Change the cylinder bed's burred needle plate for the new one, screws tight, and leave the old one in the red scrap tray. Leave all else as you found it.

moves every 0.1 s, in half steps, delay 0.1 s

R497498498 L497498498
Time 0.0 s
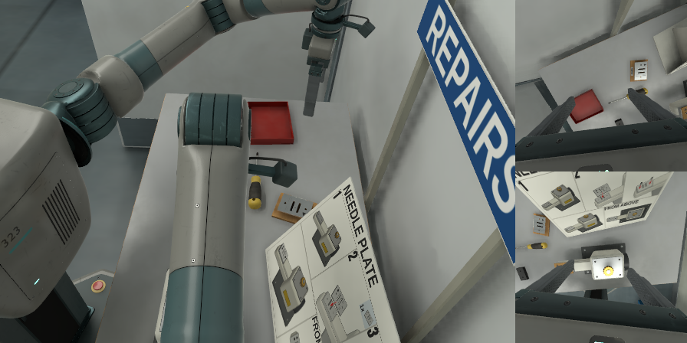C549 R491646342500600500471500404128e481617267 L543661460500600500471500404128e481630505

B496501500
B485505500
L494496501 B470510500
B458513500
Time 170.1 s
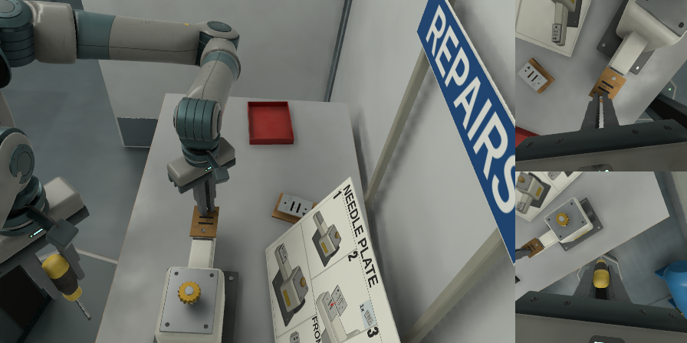C549 R434648329500600500433500425029e418597248 L480690393500600500420500440008e482638477

L498498499500452500500
L498498499500466500500
hold
hold
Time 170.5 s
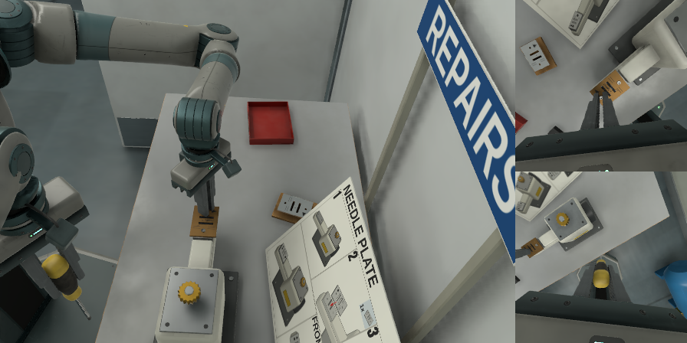C549 R434648329500600500433500425029e418597248 L480690394501600500443500417008e481639476

hold
hold
L497498501500478500500
L497498501500438500500
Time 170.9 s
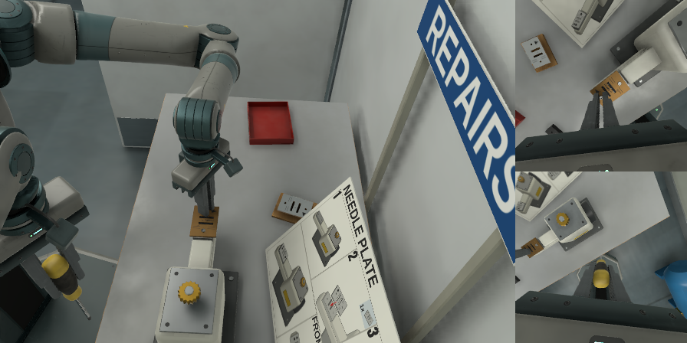C549 R434648329500600500433500425029e418597248 L480690394501600500446500416008e481640476

L497498501498404499500
L497498501498384499500
L497498501498378499500
L497498501498376499500
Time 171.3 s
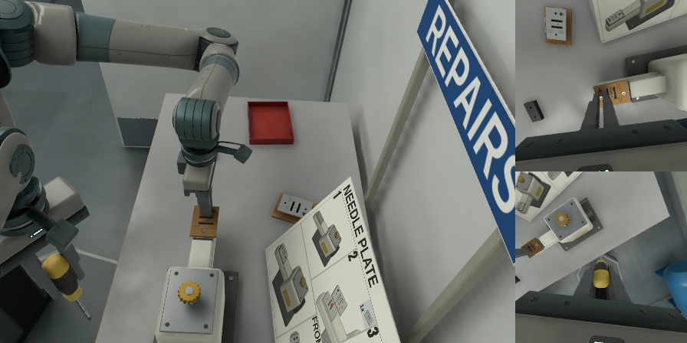C549 R434648329500600500433500425029e418597248 L480690394501600500498500400008e481642476

L498498499497376501500
L498498499497376501500
L498498499497384501500
L498498499500418500500
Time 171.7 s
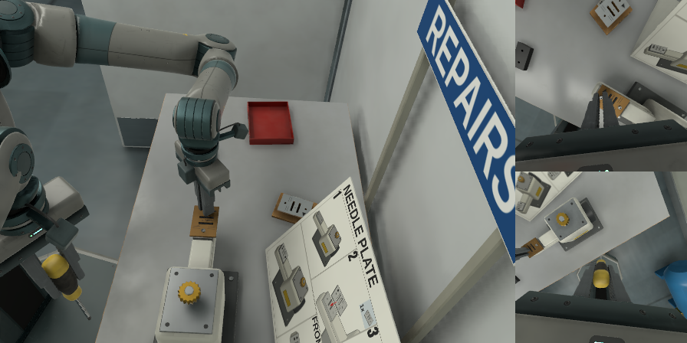C549 R434648329500600500433500425029e418597248 L480690394501600500566499425008e480645475

L498498499500456500500
hold
hold
hold
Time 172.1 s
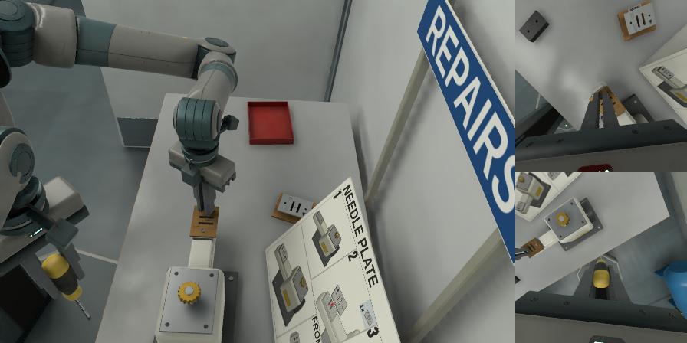C549 R434648329500600500433500425029e418597248 L480690394501600500584500446008e480647474

hold
L497496501500500500500e503490502
L497494501e505484503
hold
hold
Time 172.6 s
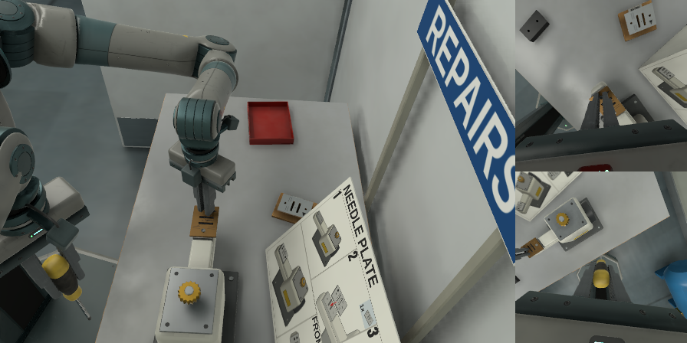C549 R435648329500600500433500425029e418597248 L480690394501600501584500446008e480646475

hold
L497498501500500500507
hold
hold
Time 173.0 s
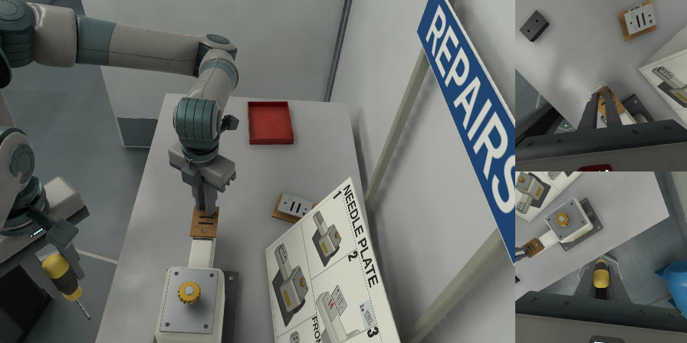C549 R435648329500600500433500425029e418597248 L480690394501600500584500446015e480645475

hold
hold
L499498502500522500500
L497498501500562500500
L498498499500598500500
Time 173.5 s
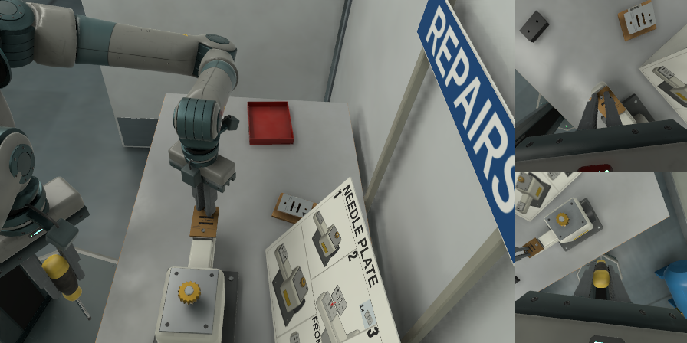C549 R434648329500600500433500425029e418597248 L480690394500600500583500444015e480645475

L498498499501618498500
L499500502501624498500
L499498502500624500500
L499498502502624501500
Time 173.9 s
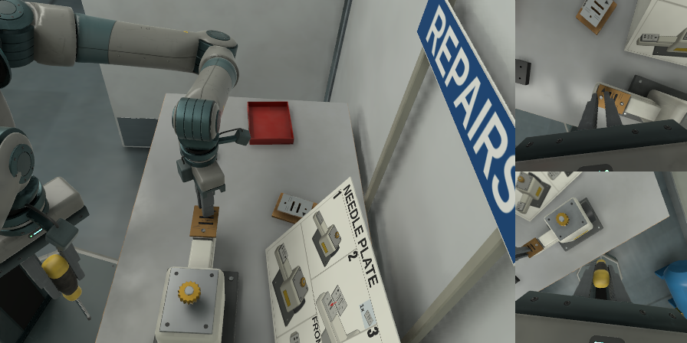C549 R434648329500600500433500425029e418597248 L480690394501600500534500406015e481643476

L498498499502624501500
L498498499503626499500
L497498501500626500500
L497498501500626500500
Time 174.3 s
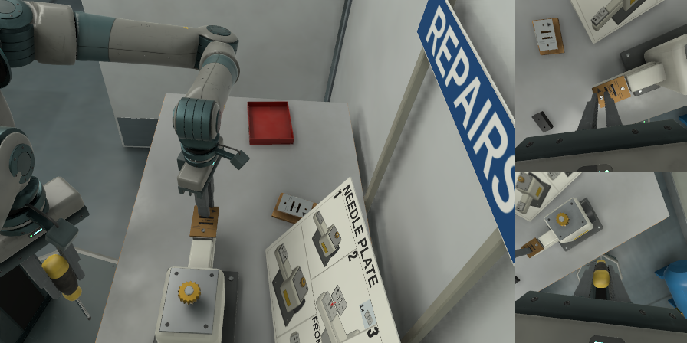C549 R434648329500600500433500425029e418597248 L480690394501600500461501408015e481640476

L497500501500626500500
L497500501501624498500
L497498501501624498500
L497498501503624499500
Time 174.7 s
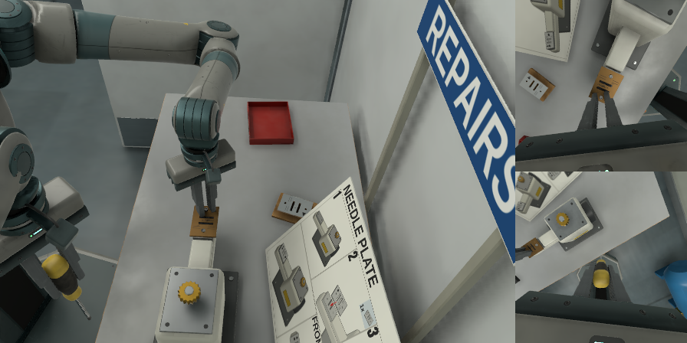C549 R434648329500600500433500425029e418597248 L480690394501600500409501459015e481638477

L498498499502626501500
L498498499502624501500
L500498500500596500500
L499498502500556500500
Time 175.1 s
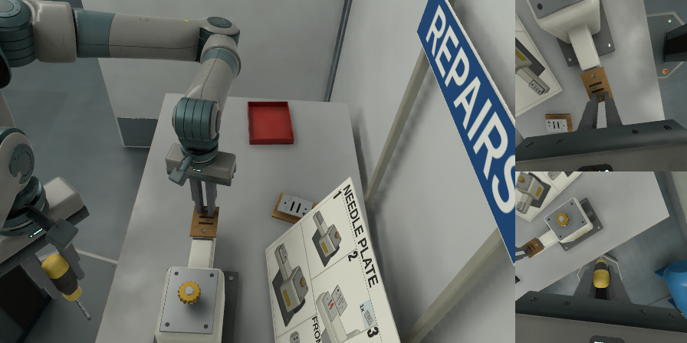C549 R434648329500600500433500425029e418597248 L480690393501600500405501532015e482635477

hold
hold
hold
hold
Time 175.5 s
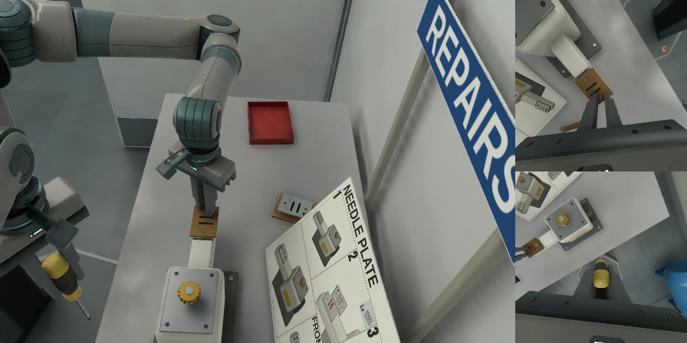C549 R434648329500600500433500425029e418597248 L480690394501600500416500554015e482635478

L498498499500500500494
hold
L498498499498500499497
hold
hold
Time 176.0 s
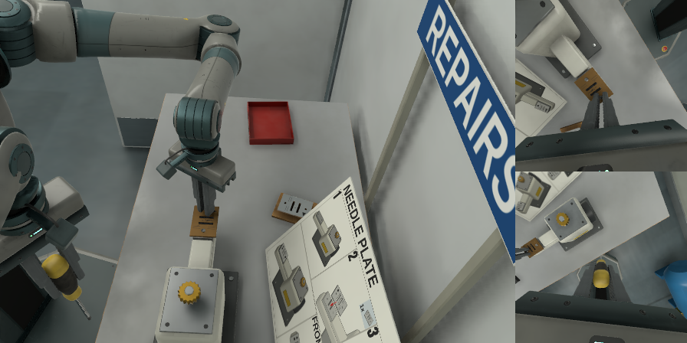C549 R434648329500600500433500425029e418597248 L480690394500600500416500554009e482635478

hold
hold
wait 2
L498498499500488500500
L497498501500450500500
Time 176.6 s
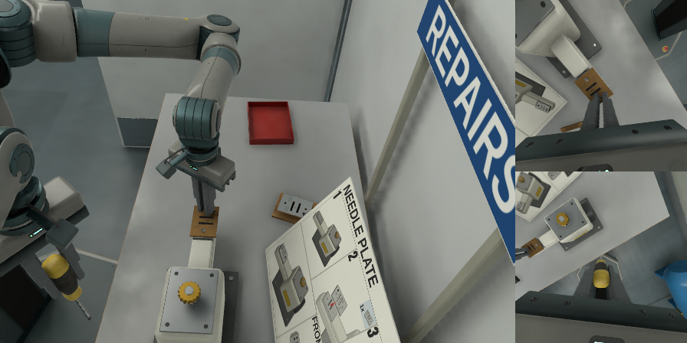C549 R434648329500600500433500425029e418597248 L480690394501600499416501554008e482635478

L497498501500412500500
L497498501500388500500
L497498501500380500500
L497498501498376499500
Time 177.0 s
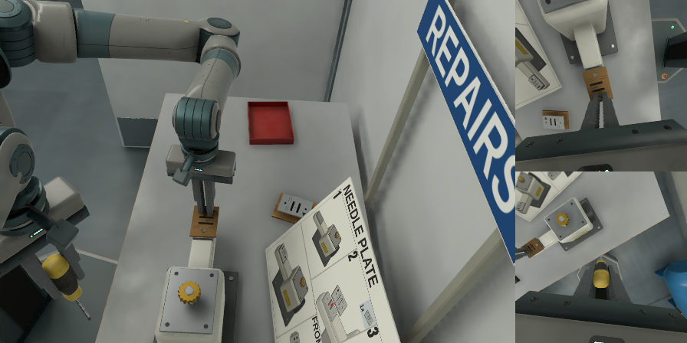C549 R435648329500600500433500425029e418597248 L480690394501600500400501507008e482636477

L497498501498376499500
L497498501498376499500
L497498501500376500500
L497498501500376500500
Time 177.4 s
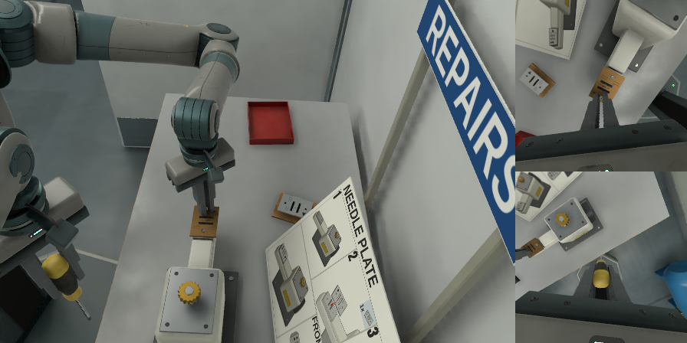C549 R434648329500600500433500425029e418597248 L480690394502600500422501438008e481639477

L497498501499376502500
L497498501497376501500
L497498501498376499500
L497498501498376499500
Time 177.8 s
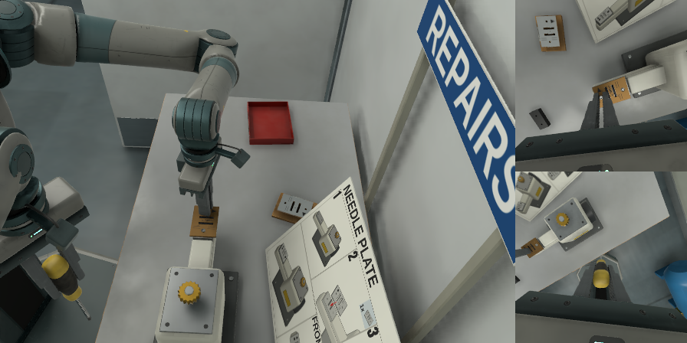C549 R434648329500600500433500425029e418597248 L480690394501600500484500401008e481643476

L497498501500376500500
L497498501499376502500
L497498501497378501500
L497498501498390499500
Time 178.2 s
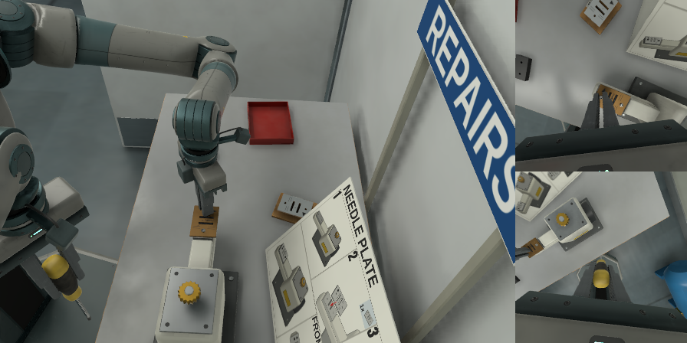C549 R434648329500600500433500425029e418597248 L480690394501600501555500417008e480646474

L497498501500426500500
L497498501500462500500
hold
hold
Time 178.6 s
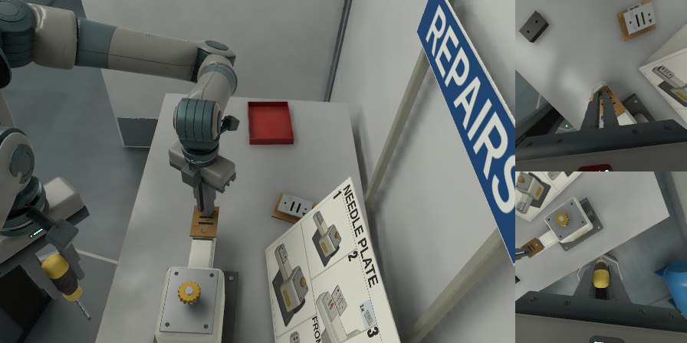C549 R434648329500600500433500425029e418597248 L480690394500600501584500446008e479649474

hold
L499496502
L499494502e505484503
Le505482503
hold
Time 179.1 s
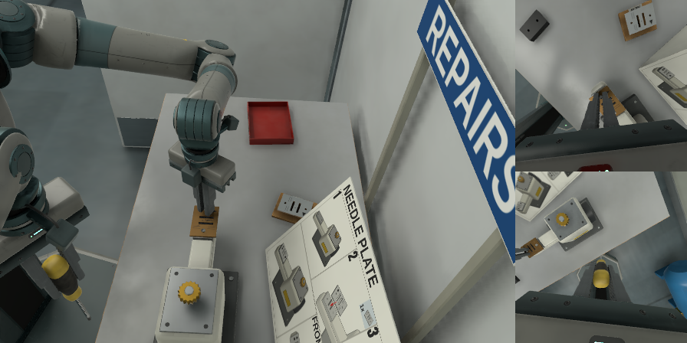C549 R434648329500600500433500425029e418597248 L480690394500600500584500446008e479649474

hold
hold
L497498501500500500507
hold
hold
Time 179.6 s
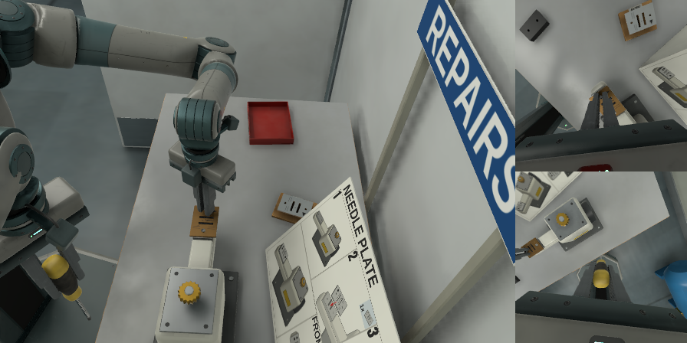C549 R434648329500600500433500425029e418597248 L480690394500600500584500446014e480647474

hold
hold
L497500501500510500500
L497498501500546500500
L499498502500584500500
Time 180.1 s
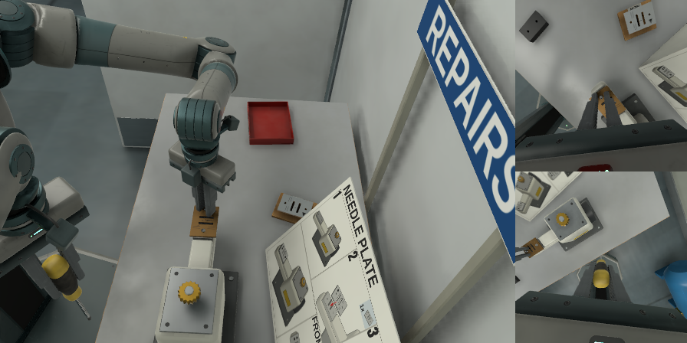C549 R434648329500600500433500425029e418597248 L480690394500600500582500443015e480647474

L500498500500612500500
L500498500500622500500
L498498499501624498500
L497498501501624498500
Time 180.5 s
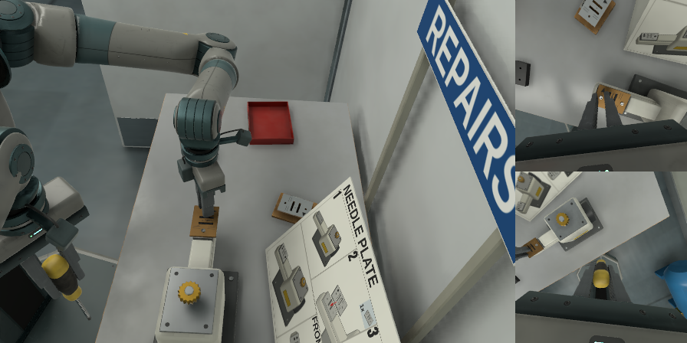C549 R434648329500600500433500425029e418597248 L480690394500600500532500405015e480645475

L497498501501624498500
L499498502502626501500
L499498502502626501500
L500498500502626501500
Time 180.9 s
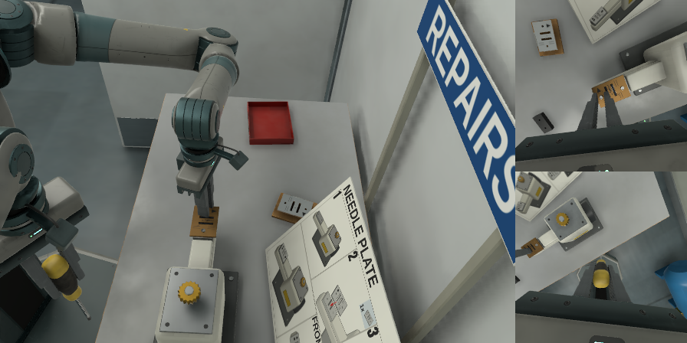C549 R434648329500600500433500425029e418597248 L480690394501600500459501409015e481642476

L498498499500626500500
L498498499500624500500
L497498501501624498500
L497498501501624498500
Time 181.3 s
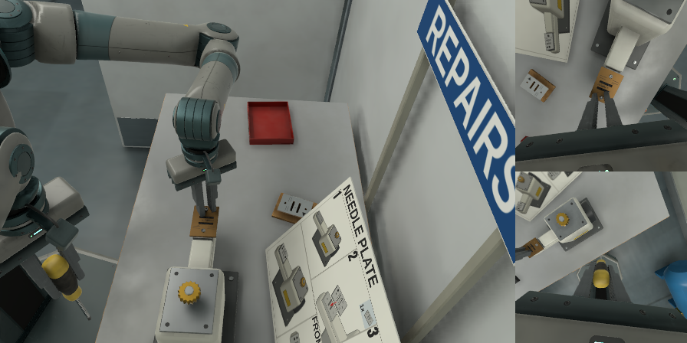C549 R434648329500600500433500425029e418597248 L480690393501600500408501461015e481639477

L497498501501626498500
L497498501502626501500
L497498501502610501500
L499498502500572500500
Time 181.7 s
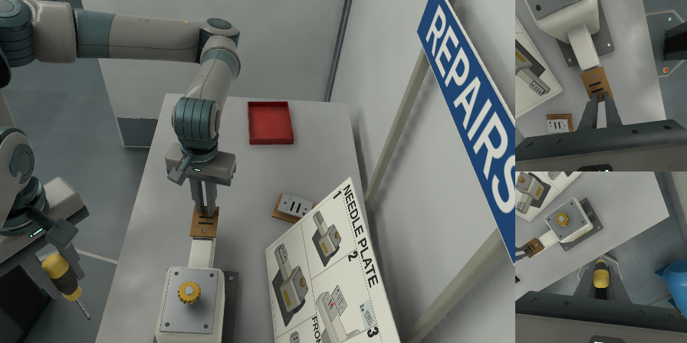C549 R434648329500600500433500425029e418597248 L480690393501600500406501533015e482637477

hold
hold
hold
L498498499
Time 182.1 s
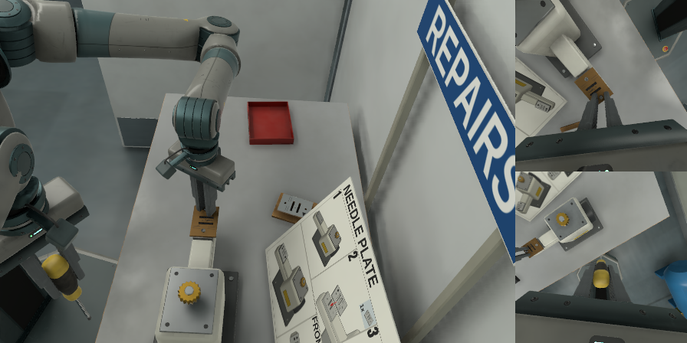C549 R434648329500600500433500425029e418597248 L480690394501600500416501554015e482636478

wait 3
L497498501500500500494
hold
L497498501500500500496
L497498501500500500497
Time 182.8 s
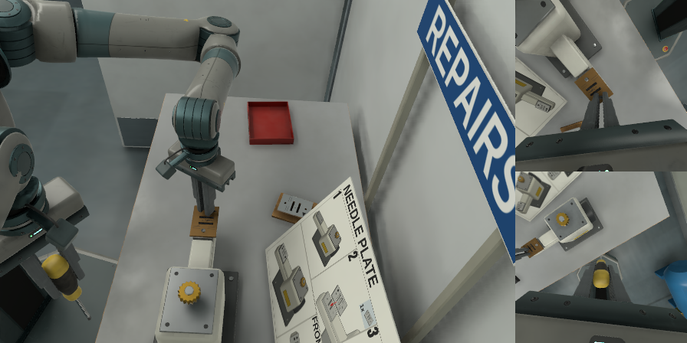C549 R434648329500600500433500425029e418597248 L480690393501600500416501554009e482636478

hold
hold
hold
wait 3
L498498499500484500500
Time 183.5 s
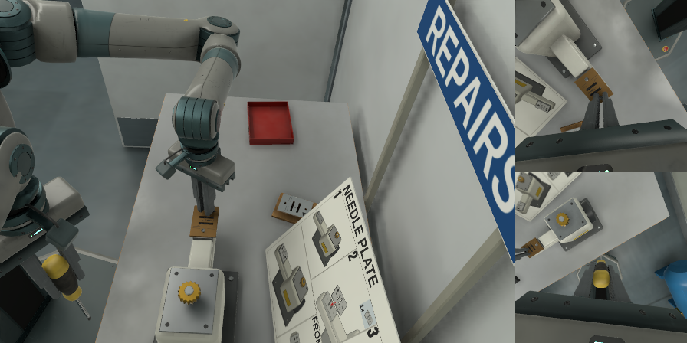C549 R434648329500600500433500425029e418597248 L480690393501600500416501554008e482636478

L498498499500446500500
L498498499500410500500
L497498501498388499500
L497498501498380499500
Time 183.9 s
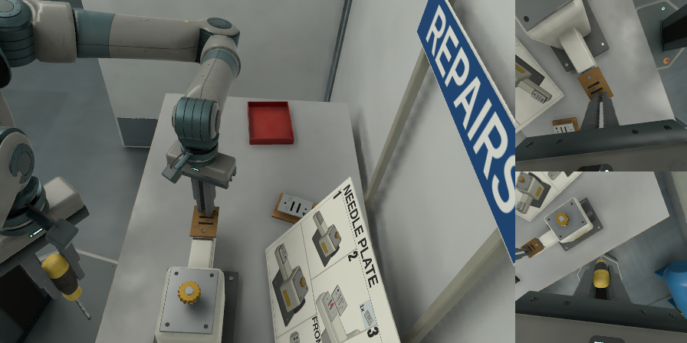C549 R434648329500600500433500425029e418597248 L480690393501600500405501531008e482637477

L497498501498376499500
L499498502499376502500
L497498501499376502500
L497498501500376500500
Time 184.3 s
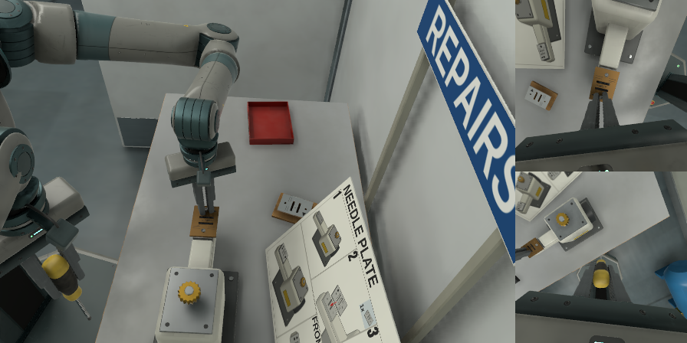C549 R434648329500600500433500425029e418597248 L480690394501600500409501460008e481640476

L498498499498376499500
L498498499498376499500
L498498499498376499500
L499498502498376499500
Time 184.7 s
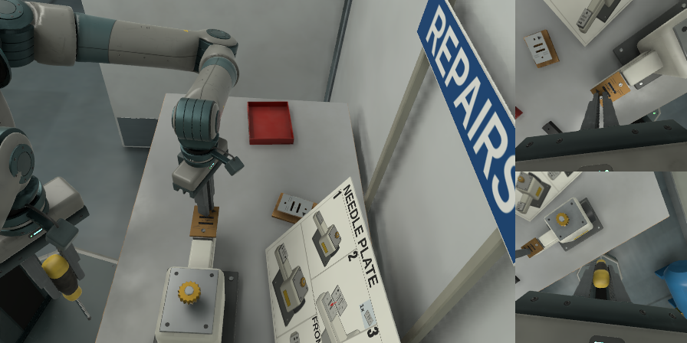C549 R434648329500600500433500425029e418597248 L480690394501600501460501408008e481643475

L499498502498376499500
L499498502497376501500
L499498502497376501500
L497498501498376499500
